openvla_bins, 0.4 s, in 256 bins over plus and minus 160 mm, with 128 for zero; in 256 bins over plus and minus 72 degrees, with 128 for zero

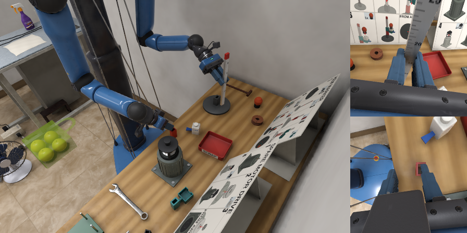R -39 39 1034, 48 26 84, 73 42 -54, 43. L 215 -158 980, 55 82 -18, -81 47 -35, 17. Base. Camera 855, -8 -69 -72

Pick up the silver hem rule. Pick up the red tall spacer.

140 139 123 145 143 129 116 128 128 128 128 128 128 0 128 128 128
